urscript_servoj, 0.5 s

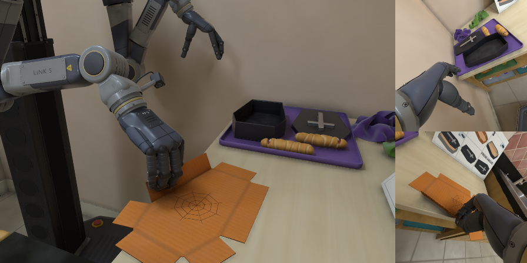R joints -16 -17 19 116 -14 -61 29, 397 -285 824, 10 -5 -99, 89 -45 11, 0, tips 16 38 124, 22 51 125, 4 51 123, -12 48 121, -27 49 109. L joints 0 12 7 138 3 -113 -5, 370 215 992, 0 0 -100, -100 0 0, 96, tips 15 12 123, 21 -106 124, 4 -106 125, -13 -107 122, -28 -104 102. Torso joints 609. Base. Camera 527 -710 1102, -16 91 -38, 98 18 2
servoj([-0.2736, -0.2972, 0.3268, 2.0234, -0.2489, -1.0626, 0.5113]) # right
rq_move(255) # right
set_thumb([0.016, 0.038, 0.124]) # right
set_index([0.022, 0.051, 0.125]) # right
set_middle([0.004, 0.051, 0.123]) # right
set_ring([-0.012, 0.048, 0.121]) # right
set_little([-0.027, 0.049, 0.109]) # right
servoj([-0.0025, 0.2020, 0.1249, 2.4052, 0.0563, -1.9642, -0.0892]) # left
rq_move(0) # left
set_thumb([0.015, 0.012, 0.123]) # left
set_index([0.021, -0.106, 0.124]) # left
set_middle([0.004, -0.106, 0.125]) # left
set_ring([-0.013, -0.107, 0.122]) # left
set_little([-0.028, -0.104, 0.102]) # left
set_torso([0.609])
set_base([0.000, 0.000, 0.0000])

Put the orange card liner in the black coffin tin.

servoj([-0.2596, -0.1831, 0.3839, 1.9931, -0.1677, -1.2266, 0.3919]) # right
rq_move(254) # right
set_thumb([0.018, 0.057, 0.116]) # right
set_index([0.019, 0.039, 0.120]) # right
set_middle([0.004, 0.050, 0.123]) # right
set_ring([-0.012, 0.044, 0.119]) # right
set_little([-0.028, 0.050, 0.109]) # right
servoj([-0.0030, 0.2037, 0.1243, 2.4026, 0.0553, -1.9641, -0.0889]) # left
